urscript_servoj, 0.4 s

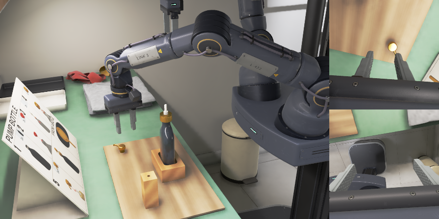R joints 5 1 16 98 -20 85 14, 373 -246 345, 0 0 -100, 0 -100 0, 110. L joints -18 69 15 55 -34 70 -35, 582 -44 95, 0 0 -100, 97 25 0, 40. Torso joints 530. Base. Camera 661 960 633, -19 -88 -43, -97 22 -4
servoj([0.0880, 0.0248, 0.2797, 1.7136, -0.3525, 1.4780, 0.2396]) # right
rq_move(0) # right
servoj([-0.3213, 1.2074, 0.2623, 0.9616, -0.6013, 1.2188, -0.6057]) # left
rq_move(162) # left
set_torso([0.530])
set_base([0.000, 0.000, 0.0000])

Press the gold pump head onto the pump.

servoj([-0.3127, 1.2831, 0.2363, 0.8731, -0.5913, 1.2094, -0.5507]) # left
